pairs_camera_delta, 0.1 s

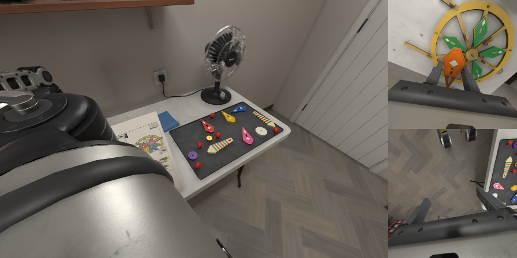R 338 49 131, 0 70 72, -66 -54 52, 110. L -501 -18 587, -1 70 72, -69 51 -51, 45. Base. Head 49 46. Camera 1267, 0 -70 -72

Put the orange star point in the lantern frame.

R: position x=+0 y=+0 z=+0 | L: position x=-41 y=+10 z=-8 rotation rx=+0.0 ry=-0.3 rz=-0.4 grip=-10 | base forward=+0 left=+0 turn_left=+0.0 | head pan=-0.1 tilt=+0.0
